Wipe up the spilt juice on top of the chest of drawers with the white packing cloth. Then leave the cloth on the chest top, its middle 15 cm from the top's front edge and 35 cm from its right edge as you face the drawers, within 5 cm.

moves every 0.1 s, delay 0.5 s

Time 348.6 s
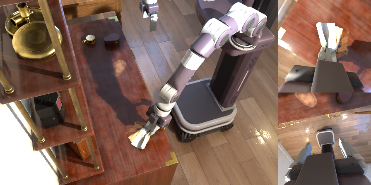C554 R514718516501600501470499595094e562627553 L515764391472593475434500575003e570666440

L515503467
L528503477
L534503492
L532503510
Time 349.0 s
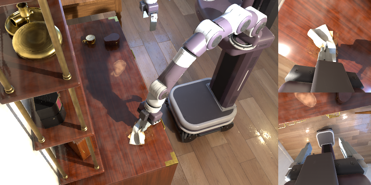C554 R513718517501600501470500595094e562627553 L505764391473593476434500575003e564672442

L525504526
L510504537
L494504542
L479504535
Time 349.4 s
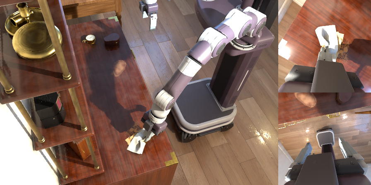C554 R513718516501600501470499595094e562627553 L514764381471593475434500575003e570671436

L469504524
L466504506
R500500500 L469504490
L481503475
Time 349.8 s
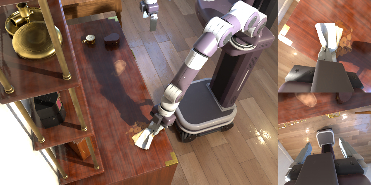C554 R514718516501600501470499595094e562627553 L518764393472593475434500575003e570663442

L496503466
L513503465
L526503471
L532503487
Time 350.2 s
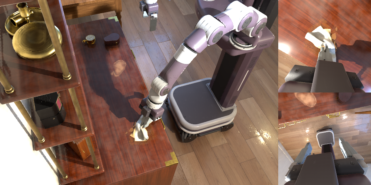C554 R514718517501600501470500595094e561627553 L506764397473593476434501575003e565666445

R501499501 L532503505
L523503522
L510504533
L493503537
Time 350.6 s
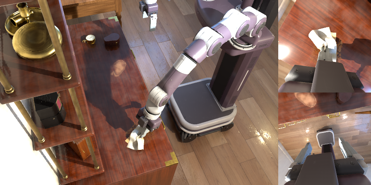C554 R513718516501600501470500595094e562627553 L508764383472593476434500575003e567674438

L478503537
L469504532
L466503528
L472503525
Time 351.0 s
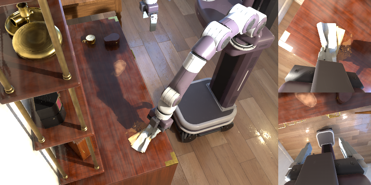C554 R514718516501600501470499595094e562627553 L517764388472592475434500575003e570665440

L481504521
L491504513
L497503507
hold
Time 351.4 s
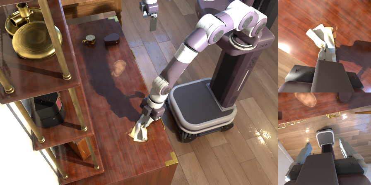C554 R513718516501600501470499595094e561627553 L505764401473593475434501575003e564666447

hold
L501503502
L504503496
L508503489
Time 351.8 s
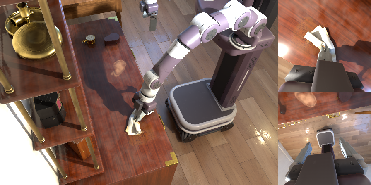C554 R514718516501600501470499595094e561627553 L500764406472593475434500575003e561668450

L514503478
L519503468
L520503463
L520503464
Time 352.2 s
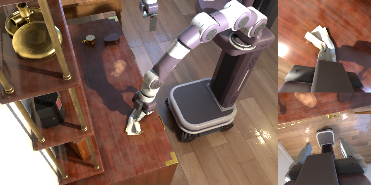C554 R513718517501600501470500595094e561627553 L500764405472593476434500575003e561668450

L522503475
L523503489
L519503505
L511503518
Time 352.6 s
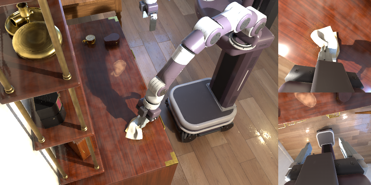C554 R513718516501600501470500595094e562627553 L507764393472593476434499575003e565669443

L498503526
L488503525
L481503513
L479504499
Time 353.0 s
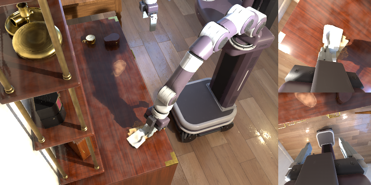C554 R513718516501600501470499595094e562627553 L514764387471593475434500575003e570667439

L485503484
L494503474
L506504477
L516503488
